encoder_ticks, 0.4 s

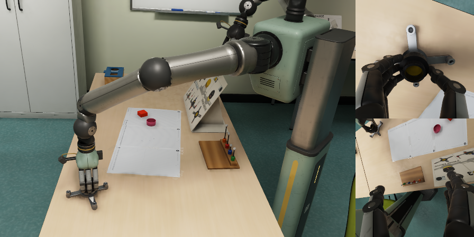R joints 118 43 -83 144 -64 19 -100, 338 -29 1142, 9 42 -90, 56 -77 -30, 126, tips 0 -75 145, 23 74 147, 0 74 147, -23 74 147. L joints 86 71 -125 63 -54 15 -127, 429 661 783, 0 0 -100, 83 -56 0, 54, tips 0 35 145, 23 -32 146, 0 -37 147, -23 -28 146. Torso joints 757. Base. Camera -448 1273 1610, 55 -70 -46, -76 -64 6
3387,2536,1100,3681,1325,2267,913,126,0,-75,145,23,74,147,0,74,147,-23,74,147,3026,2857,628,2765,1434,2220,605,54,0,35,145,23,-32,146,0,-37,147,-23,-28,146,757,0,0,2048

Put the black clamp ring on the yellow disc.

3388,2536,1101,3680,1324,2270,913,126,0,-75,145,23,74,147,0,74,147,-23,74,147,3010,2856,651,2758,1422,2218,404,56,0,36,145,23,-33,146,0,-38,147,-23,-29,146,756,0,0,2048
